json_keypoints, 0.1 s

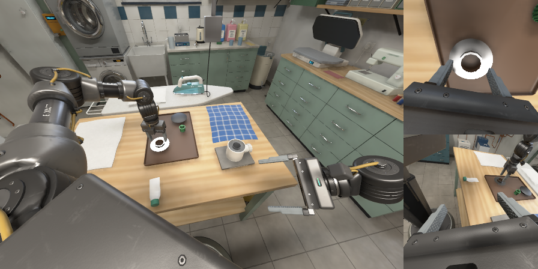R 345 -56 261, -26 85 -46, 78 46 42, 110. L 467 481 60, 0 0 -100, 38 -93 0, 74. Base. Camera 122 36 621, 62 31 -72, 45 -90 0
{"right": {"points": [375.9, -158.3, 316.0, 293.9, -86.1, 234.2, 395.7, -26.1, 288.5]}, "left": {"points": [467.7, 481.2, 180.2, 484.7, 437.7, 60.1, 449.4, 524.8, 60.3]}, "base": [0.0, 0.0, 0.000]}

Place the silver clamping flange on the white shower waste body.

{"right": {"points": [376.0, -158.2, 315.9, 294.1, -86.0, 234.1, 395.8, -26.0, 288.5]}, "left": {"points": [467.9, 480.5, 155.0, 485.0, 436.8, 35.0, 450.3, 524.1, 35.0]}}
